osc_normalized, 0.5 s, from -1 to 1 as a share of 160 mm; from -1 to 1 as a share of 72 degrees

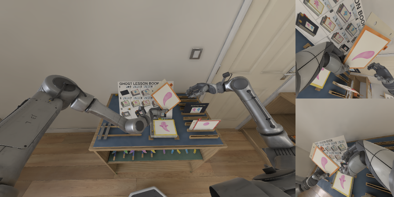R 548 -373 1071, -10 88 -46, 96 -4 -27, 24, tips 15 31 134, 25 71 135, 7 70 135, -12 71 131. L 526 -218 990, 2 -100 1, -85 -1 53, 0, tips 17 -41 134, 26 -58 135, 7 -58 135, -11 -47 60. Base. Head -12 41. Camera 138 -21 1463, 73 -15 -67, -20 -98 0

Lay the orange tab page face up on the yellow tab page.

[-0.231, -0.252, -0.026, -0.210, -0.023, 0.000, 0.64, 0.002, 0.034, -0.004, -0.006, -0.025, 0.000, -0.004, -0.011, -0.004, 0.000, -0.010, 0.000, -0.143, -0.085, -0.021, -0.105, 0.199, 0.126, 1.00, 0.000, 0.000, 0.000, 0.000, 0.000, 0.000, 0.000, 0.000, 0.000, 0.000, 0.000, 0.000, 0.000, 0.000, 0.000, 0.000, 0.000]
